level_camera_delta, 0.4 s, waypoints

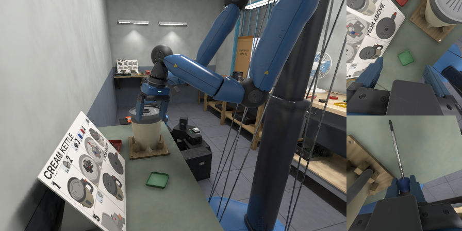R -129 419 1087, 13 96 -24, 24 20 95, 27. L -84 245 652, -21 98 3, 77 14 63, 93. Base. Camera 507, 0 35 94, 100 -1 0

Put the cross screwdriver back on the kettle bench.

R476523509518482515473 L500500500500500500501 B499499500
